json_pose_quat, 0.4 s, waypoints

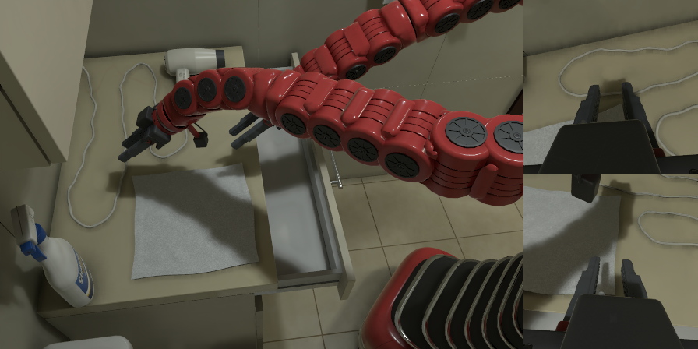R 673 276 253, 50 54 -68, 73 -68 0, 26. L 834 447 253, 58 44 -68, 60 -80 0, 26. Camera 249 731 992, 35 -45 -82, -79 -61 0
{"right": {"position": [0.673, 0.276, 0.253], "rotation": [0.159, -0.840, -0.365, -0.367], "gripper": 0.026}, "left": {"position": [0.834, 0.447, 0.253], "rotation": [0.126, -0.870, -0.290, -0.378], "gripper": 0.026}}

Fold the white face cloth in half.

{"right": {"position": [0.674, 0.277, 0.163], "rotation": [0.158, -0.841, -0.365, -0.367]}, "left": {"position": [0.834, 0.446, 0.164], "rotation": [0.127, -0.870, -0.291, -0.377]}}
